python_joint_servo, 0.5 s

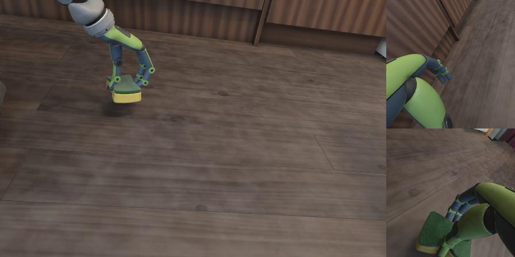R joints 17 94 7 94 26 -59 -28, 543 -179 77, 1 0 -100, 92 -40 1, 46, tips 15 10 146, 23 70 144, 6 71 144. L joints -21 79 -12 82 59 -21 -46, 713 1 280, 0 0 -100, -100 0 0, 118, tips 15 27 141, 23 -110 144, 6 -110 144. Torso joints 106. Camera 116 -732 452, 65 49 -58, 67 -73 13
right.servo_j([0.303, 1.643, 0.115, 1.643, 0.459, -1.026, -0.483])
right.gripper.move(0.046)
right.move_thumb(0.015, 0.010, 0.146)
right.move_index(0.023, 0.070, 0.144)
right.move_middle(0.006, 0.071, 0.144)
left.servo_j([-0.375, 1.376, -0.203, 1.437, 1.025, -0.360, -0.807])
left.gripper.move(0.118)
left.move_thumb(0.015, 0.027, 0.141)
left.move_index(0.023, -0.110, 0.144)
left.move_middle(0.006, -0.110, 0.144)
torso.move(0.106)

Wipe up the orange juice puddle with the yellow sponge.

right.servo_j([0.307, 1.639, 0.111, 1.647, 0.456, -1.025, -0.482])
right.gripper.move(0.031)
right.move_thumb(0.015, 0.013, 0.146)
right.move_index(0.023, 0.068, 0.143)
right.move_middle(0.006, 0.068, 0.144)
